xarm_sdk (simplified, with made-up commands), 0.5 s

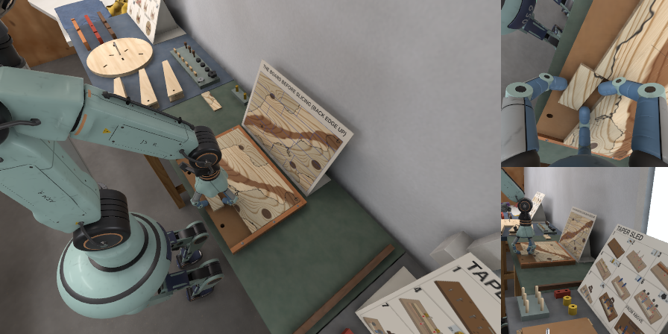R 249 -18 25, 0 0 -100, 99 13 0, 49, tips 0 -36 138, 25 16 132, -27 16 133. Base. Camera 208 -352 693, 23 49 -84, 90 -44 0
arm.set_servo_cartesian([249.5, -18.0, 24.9, -179.8, 0.2, 97.6])
arm.set_gripper_position(292)
arm.move_thumb(0.0, -36.5, 137.7)
arm.move_index(24.9, 16.0, 131.8)
arm.move_middle(-26.8, 15.7, 132.9)
base.move(0.0, 0.0, 0.0)

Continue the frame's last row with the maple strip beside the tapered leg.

arm.set_servo_cartesian([259.5, -14.4, 31.4, -186.9, 0.2, 97.6])
arm.set_gripper_position(343)
arm.move_thumb(0.0, -36.6, 137.9)
arm.move_index(31.6, 18.4, 138.3)
arm.move_middle(-32.3, 18.7, 138.6)
base.move(-0.2, 0.0, 0.0)
